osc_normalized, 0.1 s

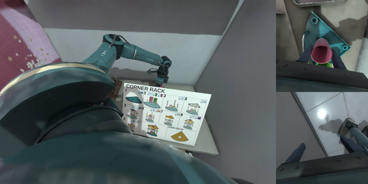R 32 -377 443, 1 -3 -100, -53 85 -3, 110. L 511 360 901, 0 0 -100, 91 41 0, 57. Base. Head 52 46. Camera 79 63 1382, 43 55 -72, 78 -62 0

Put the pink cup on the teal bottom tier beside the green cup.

[0.000, 0.000, 0.000, 0.000, 0.000, 0.000, -1.00, -0.002, 0.002, -0.011, 0.000, 0.000, 0.000, 0.02, 0.000, 0.000, 0.000, 0.000, 0.000]
